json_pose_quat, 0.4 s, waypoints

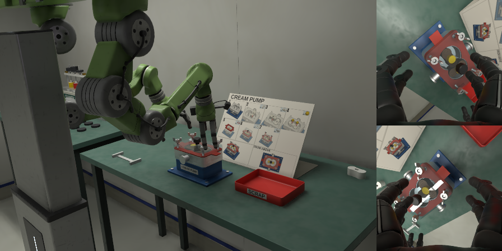R 468 -98 1035, 28 14 -95, -69 -66 -30, 101, tips 18 -59 147, 18 57 147, -18 58 147, -18 -58 147. L 448 73 1033, 37 -12 -92, 72 -59 36, 102, tips 19 60 147, 18 -58 147, -18 -58 147, -18 59 147. Base. Camera -457 -998 1465, 65 71 -29, 72 -69 -7
{"right": {"position": [0.468, -0.098, 1.035], "rotation": [0.122, -0.905, 0.395, -0.101], "gripper": 0.101, "thumb": [0.018, -0.059, 0.147], "index": [0.018, 0.057, 0.147], "middle": [-0.018, 0.058, 0.147], "ring": [-0.018, -0.058, 0.147]}, "left": {"position": [0.448, 0.073, 1.033], "rotation": [0.136, 0.880, 0.431, 0.144], "gripper": 0.102, "thumb": [0.019, 0.060, 0.147], "index": [0.018, -0.058, 0.147], "middle": [-0.018, -0.058, 0.147], "ring": [-0.018, 0.059, 0.147]}, "base": [0.000, 0.000, 0.000]}

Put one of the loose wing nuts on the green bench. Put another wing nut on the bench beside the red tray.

{"right": {"position": [0.499, -0.066, 1.035], "rotation": [0.067, -0.887, 0.457, 0.010], "gripper": 0.073, "thumb": [0.018, -0.048, 0.147], "index": [0.018, 0.038, 0.147], "middle": [-0.018, 0.040, 0.147], "ring": [-0.018, -0.040, 0.147]}, "left": {"position": [0.452, 0.063, 1.031], "rotation": [0.097, 0.821, 0.553, 0.109], "gripper": 0.074, "thumb": [0.019, 0.049, 0.146], "index": [0.018, -0.038, 0.147], "middle": [-0.018, -0.038, 0.147], "ring": [-0.018, 0.041, 0.147]}}
